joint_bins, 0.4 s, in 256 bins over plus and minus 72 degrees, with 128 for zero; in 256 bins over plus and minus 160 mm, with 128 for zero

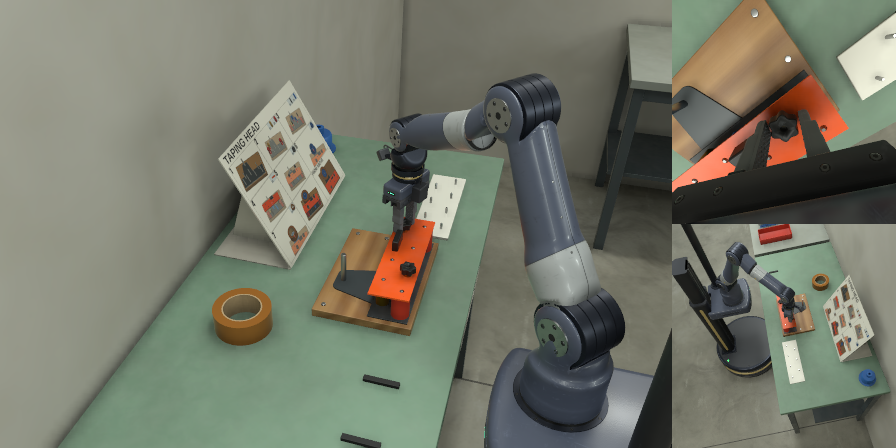R joints 42 37 79 0 64 159, 425 -323 106, 1 0 -100, -36 -93 -1, 36. Torso joints 502. Base. Camera 177 914 997, 25 -77 -58, -95 -31 -1

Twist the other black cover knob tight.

128 128 128 128 128 45 83 128 128 128 128
